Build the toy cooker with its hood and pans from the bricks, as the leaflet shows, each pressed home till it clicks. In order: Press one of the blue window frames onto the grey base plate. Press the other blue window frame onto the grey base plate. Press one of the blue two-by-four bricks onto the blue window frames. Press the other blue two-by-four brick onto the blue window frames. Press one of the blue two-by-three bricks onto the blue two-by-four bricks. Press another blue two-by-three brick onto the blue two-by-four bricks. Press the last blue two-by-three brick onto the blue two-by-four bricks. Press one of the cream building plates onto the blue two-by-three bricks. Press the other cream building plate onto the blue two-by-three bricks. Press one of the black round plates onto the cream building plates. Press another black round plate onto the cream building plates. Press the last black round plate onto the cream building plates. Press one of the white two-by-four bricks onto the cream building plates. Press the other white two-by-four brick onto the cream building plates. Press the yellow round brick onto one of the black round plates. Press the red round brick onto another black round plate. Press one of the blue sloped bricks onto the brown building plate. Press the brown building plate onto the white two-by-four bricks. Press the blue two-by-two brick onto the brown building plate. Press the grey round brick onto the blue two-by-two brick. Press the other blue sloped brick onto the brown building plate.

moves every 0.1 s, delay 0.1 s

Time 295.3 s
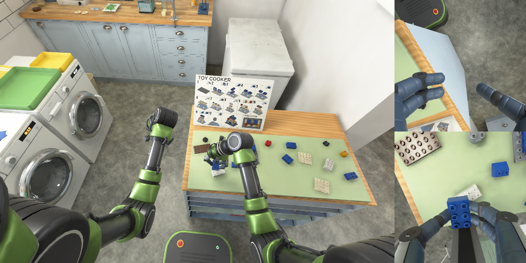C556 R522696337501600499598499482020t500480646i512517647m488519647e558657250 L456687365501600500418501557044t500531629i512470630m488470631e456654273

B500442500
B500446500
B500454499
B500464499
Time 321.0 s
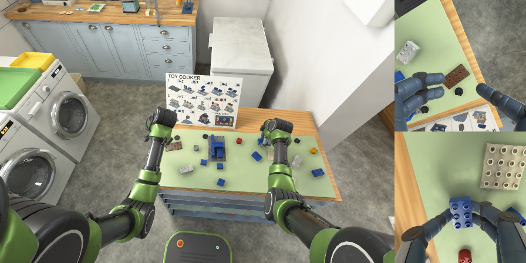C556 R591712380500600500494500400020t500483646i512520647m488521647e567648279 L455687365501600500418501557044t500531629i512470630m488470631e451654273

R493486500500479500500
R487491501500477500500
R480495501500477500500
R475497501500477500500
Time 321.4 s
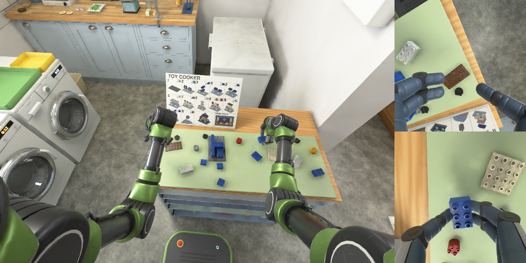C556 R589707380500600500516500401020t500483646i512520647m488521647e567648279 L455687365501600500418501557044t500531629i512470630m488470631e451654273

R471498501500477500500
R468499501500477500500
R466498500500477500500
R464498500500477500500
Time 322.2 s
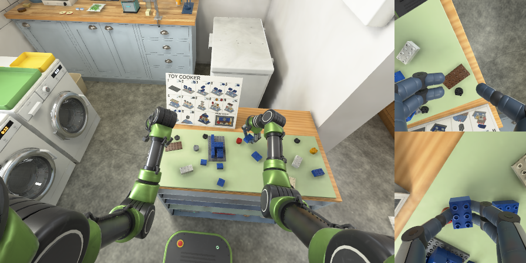C556 R568706381501600500565499424020t500483646i512520647m488521647e564647282 L455687365501600500418501557044t500531629i512470630m488470631e451654273

R462497501499477500500
R463497501499477500500
R464498501499477500500
R467499501500477500500
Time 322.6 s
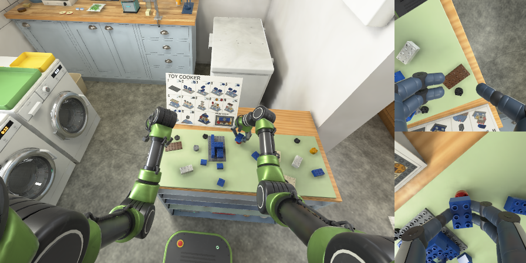C556 R556706382502600500583498444020t500483646i512520647m488521647e561645286 L455687365501600500418501557044t500531629i512470630m488470631e451654273

R468501502500477500500
R470504502500477500500
R470508501500477500500
R471513500499478501500
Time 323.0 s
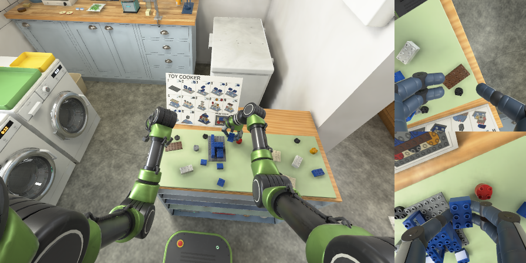C556 R545706383502600500595498468020t500483646i512520647m488521647e557642291 L455687365501600500418501557044t500531629i512470630m488470631e451654273

R475513500499481501500
R481511500500485500500
R489507500500491500500
hold
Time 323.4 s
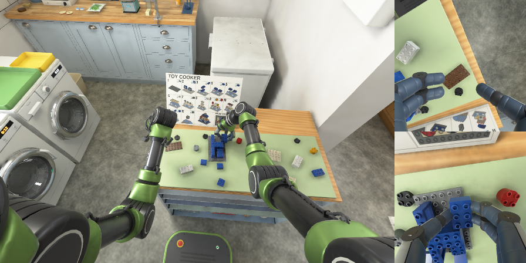C556 R536711383502600500600498492020t500483646i512520647m488521647e554637297 L455687364501600500418501557044t500531629i512470630m488470631e451654273

hold
hold
hold
R498502497501499500500
R497504496
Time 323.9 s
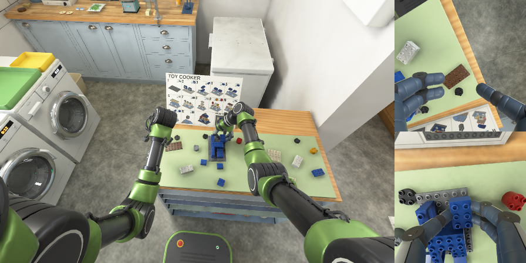C556 R535712384502600500600498495020t500483646i512520647m488521647e554637298 L455687364501600500418501557044t500531629i512470630m488470631e451654273

R497505495
R498504495
hold
hold
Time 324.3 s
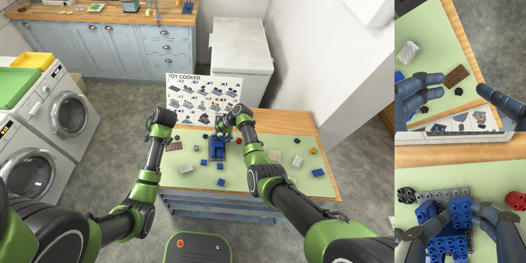C556 R534713382502600501600498496020t500483646i512520647m488521647e554638296 L455687364501600500418501557044t500531629i512470630m488470631e451654273

hold
R500500499
Rt500506498i500494498m500494498
R501500499t500502499i500498499m500498499
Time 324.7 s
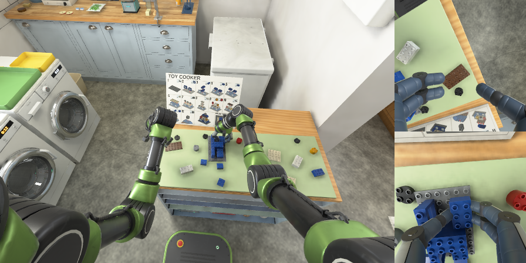C556 R534714382502600501600498495021t500483646i512520647m488521647e554638296 L455687365501600500418501557044t500531629i512470630m488470631e451654273

Rt500499500i500501500m500501500
R502499498t500497500i500503500m500503500
R502498498t500496500i500504500m500504500
R502496498t500492500i500505500m500506500
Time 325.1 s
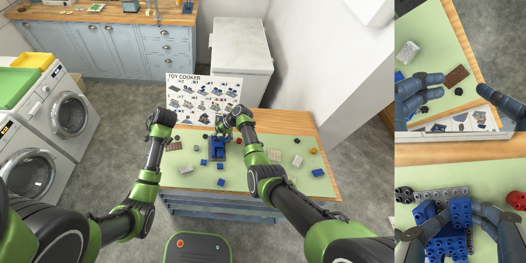C556 R535714382502600501600498495028t500479646i512523647m488524647e554638296 L455687365501600500418501557044t500531629i512470630m488470631e451654273

R502493499t500495499i500501499m500502499
R502485499t500498499m500499499
R502478499t500497500i500502500m500501500
R501476499t500489500i500511500m500510500
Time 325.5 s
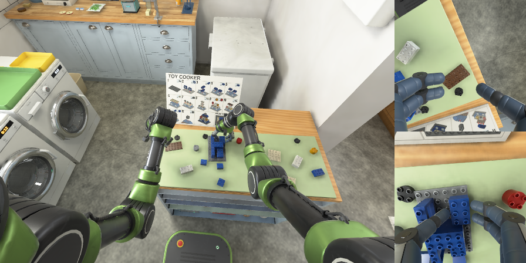C556 R535710382502600501600498495034t500474646i512525647m488526646e554639295 L455687364501600500418501557044t500531629i512470630m488470631e451654273

R500478500t500481500i500519500m500518500
R495485500499499500500t500478500i500522500m500522500
R489491499499499501500
R485496498499498501500
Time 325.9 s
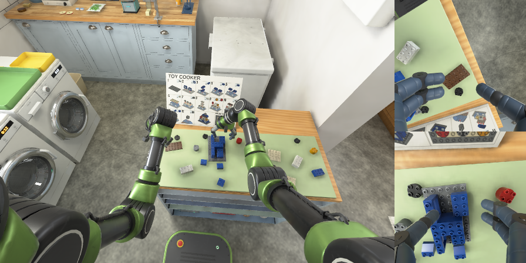C556 R535704383502600501600498496073t500454646i512544647m488544647e554639295 L455687365501600500418501557044t500531629i512470630m488470631e451654273

R484499498
R489500498500499501500
R494501498
R498510498
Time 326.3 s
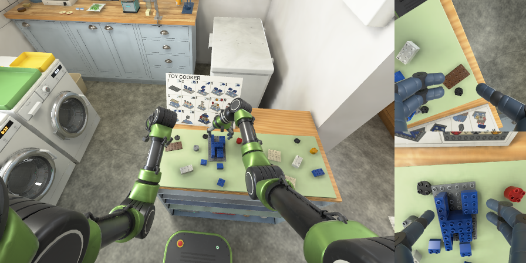C556 R530704382501600500600499497083t500449646i512549647m488550647e552638296 L455687365501600500418501557044t500531629i512470630m488470631e451654273

R500520498
R500526498
R500525499
R500517499
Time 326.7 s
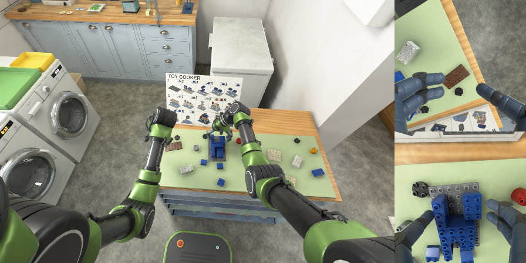C556 R530712382500600500600500497083t500449646i512549647m488550647e552637297 L455687365501600500418501557044t500531629i512470630m488470631e451654273

hold
hold
R500500498
hold
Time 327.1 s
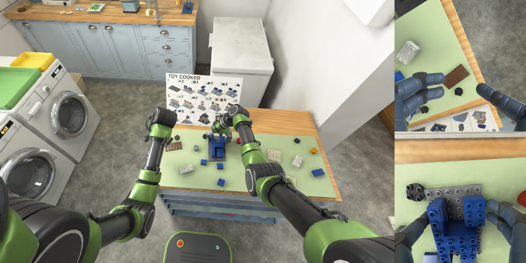C556 R530714382500600500600500497083t500449646i512549647m488550647e552637297 L455687364501600500418501557044t500531629i512470630m488470631e451654273

hold
R498499499500501500500
R497498500500502500500
R494498500
R493499500
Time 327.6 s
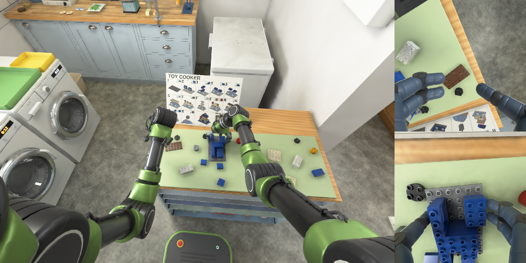C556 R529714382500600500600500496083t500449646i512549647m488550647e552637297 L455687364501600500418501557044t500531629i512470630m488470631e451654273

R491500500
R491500500
hold
hold
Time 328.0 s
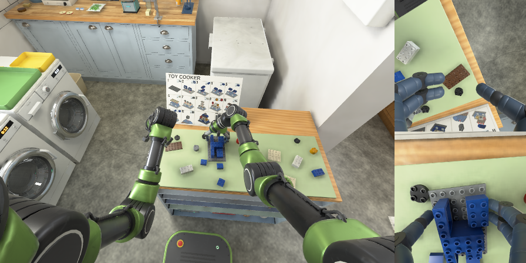C556 R526714383501600500600499496084t500449646i512550647m488550647e551636298 L455687365501600500418501557044t500531629i512470630m488470631e451654273

hold
hold
R498499498500498500500
R497498498500497500500
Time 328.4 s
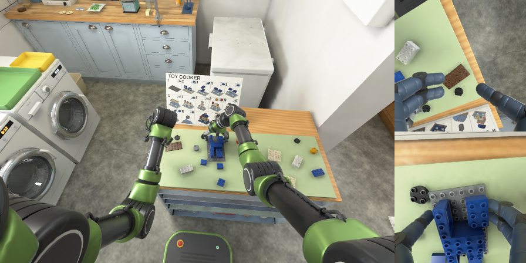C556 R526714383501600500600499496084t500449646i512550647m488551647e551636298 L455687365501600500418501557044t500531629i512470630m488470631e451654273

R496498498
R496498498500500500500
R497499498
hold
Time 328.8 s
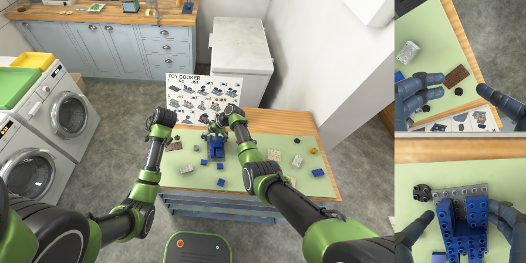C556 R524714382501600500600499498084t500449646i512550647m488550647e550636298 L455687364501600500418501557044t500531629i512470630m488470631e451654273

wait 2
R499499498500499500500
R498498498
R498498498
R498499498501499500500
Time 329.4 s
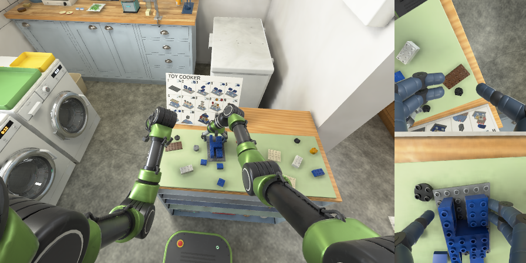C556 R524714382501600500600499498084t500449646i512550647m488550647e550636298 L455687364501600500418501557044t500531629i512470630m488470631e451654273

hold
hold
hold
R499499498
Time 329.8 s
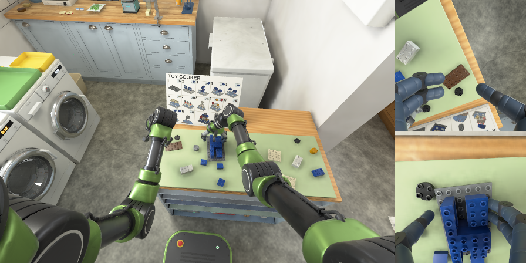C556 R523714382501600500600499499084t500449646i512550647m488550647e550636298 L455687365501600500418501557044t500531629i512470630m488470631e451654273

R499498498
R501496498
R503492499
R503485499
R502478499t500503500i500496500m500496500
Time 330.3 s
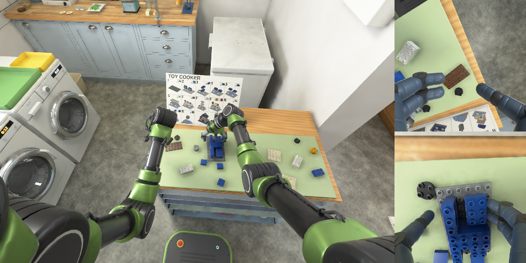C556 R524713382501600501600499499084t500449646i512550647m488550647e550637297 L455687364501600500418501557044t500531629i512470630m488470631e451654273

R501474499t500504500m500495500
R500474499i500495500m500495500
R501481499t500504500i500495500m500495500
R503489499499499500500t500504500i500495500m500495500
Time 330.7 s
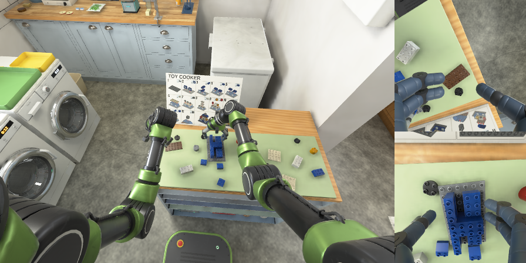C556 R524705382501600501600499499076t500453646i512545647m488546647e550638296 L455687365501600500418501557044t500531629i512470630m488470631e451654273

R506496499t500504500i500495500m500495500
R507498500t500504500i500495500m500495500
R508499499500499500500t500504500i500495500m500495500
R508499499t500504500i500495500m500495500
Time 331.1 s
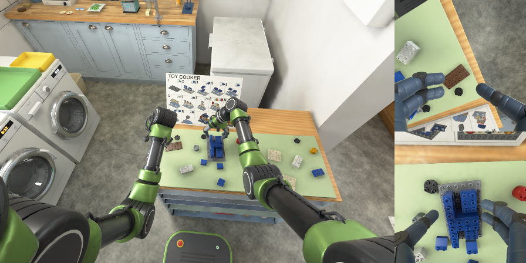C556 R525703382501600500600499500067t500457646i512540647m488541647e551638296 L455687365501600500418501557044t500531629i512470630m488470631e451654273

R508499498500498500500t500505500i500495500m500495500
R508499498t500505500i500495500m500495500
R507500499t500505500i500495500m500495500
R506501500t500505500i500495500m500495500
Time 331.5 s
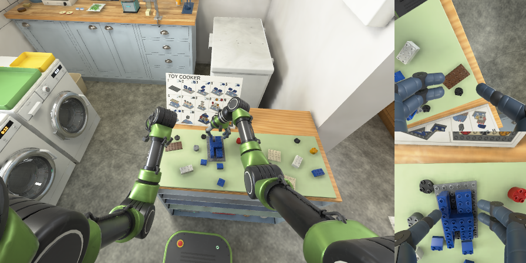C556 R528703382501600500600499502054t500463646i512534647m488534647e552638296 L455687365501600500418501557044t500531629i512470630m488470631e451654273

R504504500t500505500i500495500m500495500
R503508499t500506500i500495500m500495500
R501511498t500506500i500494500m500495500
R501511498t500506500i500494500m500495500
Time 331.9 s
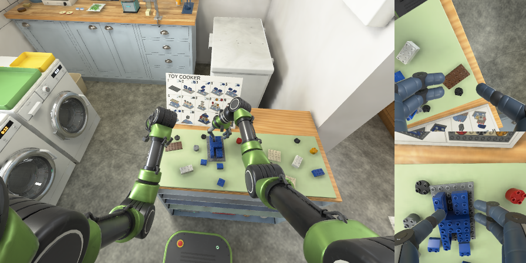C556 R530705382501600500600499502042t500469646i512528647m488529647e552637297 L455687364501600500418501557044t500531629i512470630m488470631e451654273

R500508498t500506500i500494500m500495500
Rt500506500i500494500m500495500
Rt500506500i500494500m500495500
Rt500506500i500494500m500495500
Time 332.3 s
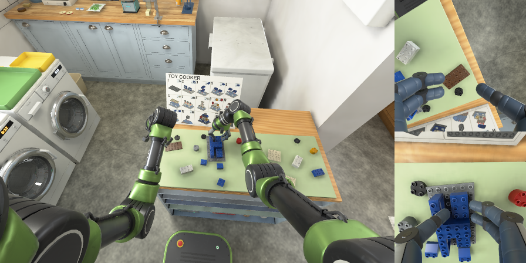C556 R530708382501600500600499502030t500476646i512522647m488523647e552637297 L455687364501600500418501557044t500531629i512470630m488470631e451654273

Rt500506500i500494500m500495500
Rt500506500i500494500m500495500
Rt500506500i500494500m500495500
Rt500506500i500495500m500495500
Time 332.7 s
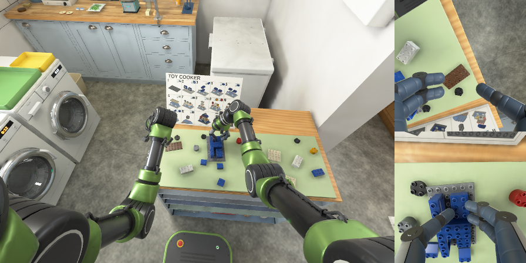C556 R530708382501600500600499502016t500483646i512515647m488518647e552637297 L455687364501600500418501557044t500531629i512470630m488470631e451654273

Rm500495500
Rm500495500
Rt500504498i500496499m500497499
Rt500501500i500499500m500498500
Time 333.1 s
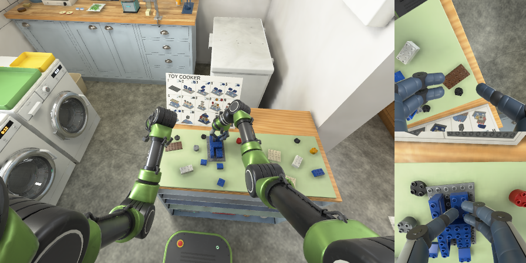C556 R530708382501600500600499502005t500489646i512510647m488512647e552637297 L455687364501600500418501557044t500531629i512470630m488470631e451654273

hold
Ri500501500
Rt500499500
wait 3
R500503499
R500507499
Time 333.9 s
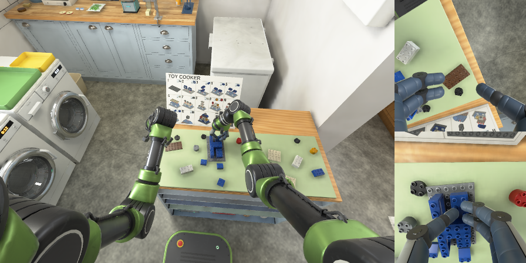C556 R530708382501600500600499502004t500489646i512509647m488510647e552637297 L455687365501600500418501557044t500531629i512470630m488470631e451654273

R500509499
R500510499
R500511499
R500513499
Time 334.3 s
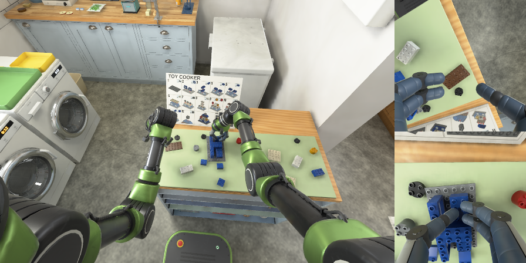C556 R530710383501600500600499502003t500489646i512509646m488509646e552637298 L455687365501600500418501557044t500531629i512470630m488470631e451654273

R500512499
R500513499
R500513498500500500500
hold
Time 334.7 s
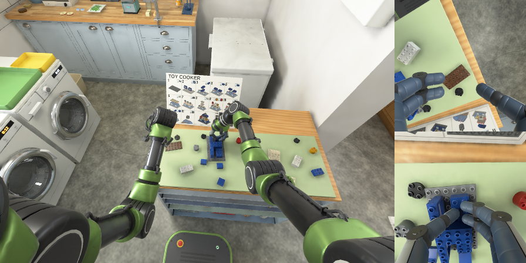C555 R529711384500600500600500502002t500490645i512509646m488509646e552636301 L455687366501600500418501557044t500531629i512470630m488470631e451654275

R500508498t500502499i500498500m500498500
R500503498t500504498i500497499m500497499
R501496498m500497499
R500489497t500503499
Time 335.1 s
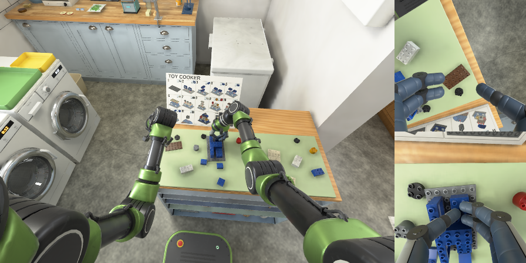C556 R529711383500600500600500502000t500493643i512507645m488507645e552636300 L455687365501600500418501557044t500531629i512470630m488470631e451654274

R500488497t500502500i500499500
R500490497m500499500
Rt500495503i500503502m500503502
hold
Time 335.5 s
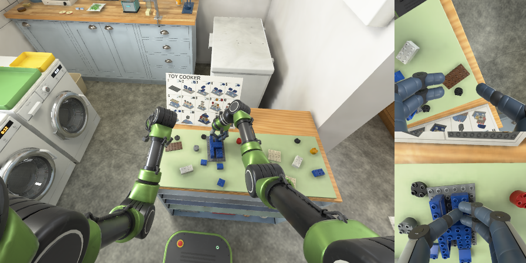C556 R529708382500600500600500502000t500495643i512506645m488506645e552637297 L455687364501600500418501557044t500531629i512470630m488470631e451654273

hold
hold
hold
R500503498
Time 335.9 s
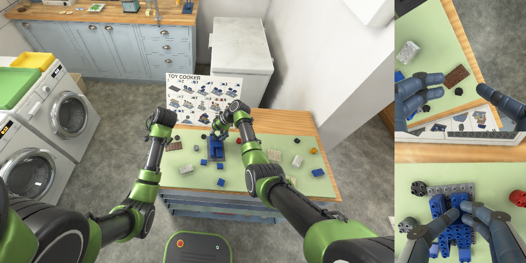C556 R530708382500600500600500502002t500490646i512509647m488509647e552637297 L455687364501600500418501557044t500531629i512470630m488470631e451654273

R499507498
R499509498
R499509499
R500510499
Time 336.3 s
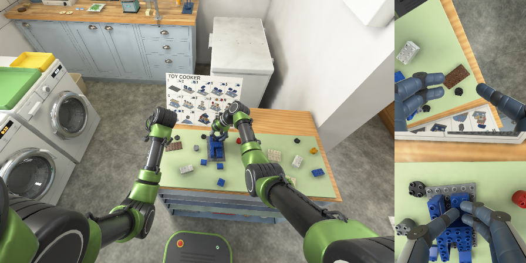C556 R529710382500600500600500502002t500489646i512509646m488509646e552637298 L455687365501600500418501557044t500531629i512470630m488470631e451654273

R500513498i500501500
R500516498
R499518498t500500499i500502501m500502501
Rm500502502
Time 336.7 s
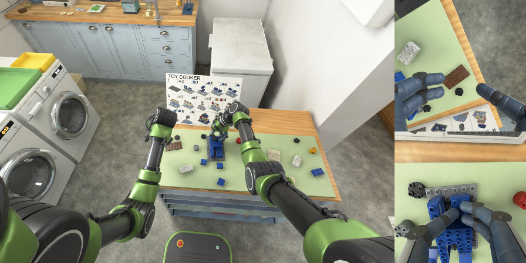C555 R529711384500600501600500502002t500489645i512508645m488509645e552636301 L455687366501600500418500557044t500531629i512470630m488470631e451654275

R500517498i500502502
R500510498
R500503499i500503503m500503503
R500494500t500501501m500503504
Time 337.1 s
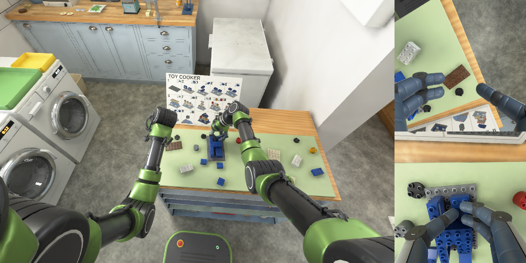C555 R529711384501600501600499502002t500489645i512508645m488508645e552636301 L455687366501600500418501557044t500531629i512470630m488470631e451654275

R500488500i500504504
R501487499i500504503m500504503
Ri500501500m500501500
Ri500498498m500499498
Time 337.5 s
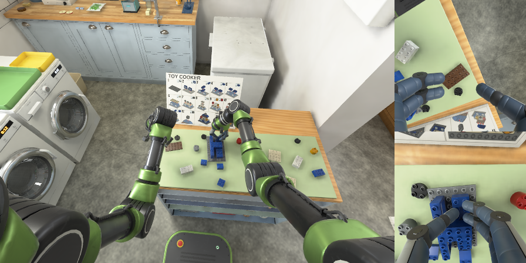C556 R529708382501600500600499502005t500489646i512512649m488511649e552637297 L455687364501600499418501557044t500531629i512470630m488470631e451654272

Rm500498498
R500499499
hold
hold
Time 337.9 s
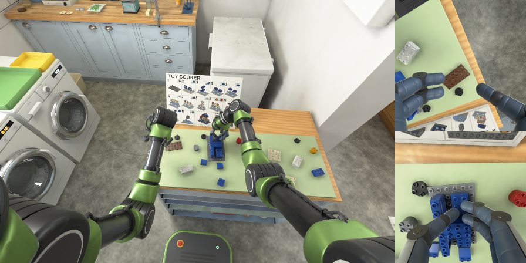C556 R529707383500600500600500502003t500489646i512510647m488510647e552637298 L455687365501600500418501557044t500531629i512470630m488470631e451654273

R509493496500502500500
R520488491500506500500
R537486485500511500500
R549489481500515500500
